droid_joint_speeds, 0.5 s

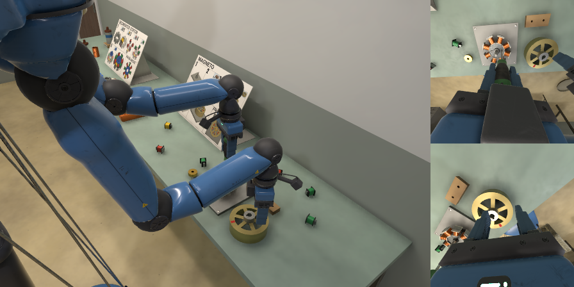R joints 20 11 94 0 -105 -150, 474 -362 113, 0 -1 -100, -77 -63 1, 55. L joints -39 48 50 0 -97 12, 554 -174 204, 0 0 -100, -46 -89 0, 30. Torso joints 795. Base. Camera -109 -683 836, 62 53 -59, 65 -76 1

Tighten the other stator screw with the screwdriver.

[0.00, 0.00, 0.00, 0.00, 0.00, 0.00, 0.42, 0.00, -0.02, 0.03, 0.01, -0.02, -2.01, 1.00, 0.000, 0.000, 0.000, 0.000]
